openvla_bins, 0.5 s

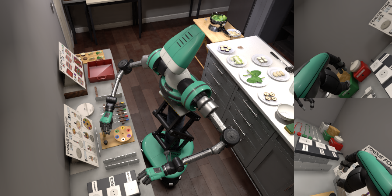R -266 235 1499, 0 94 35, -26 34 -90, 21, tips 15 29 124, 24 64 125, 6 65 125, -10 40 66, -22 39 59. L -26 464 1187, -57 76 31, 77 37 52, 26, tips 15 -26 125, 24 -67 126, 6 -67 125, -10 -40 66, -21 -39 59. Base. Camera 1435, 0 -67 -74

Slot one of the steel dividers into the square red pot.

154 185 113 154 71 89 55 128 128 128 128 128 128 128 128 128 128 128 128 128 128 128 128 128 128 128 128 128 68 128 128 128 128 128 128 128 128 128 128 128 128 128 128 128 128 128 128
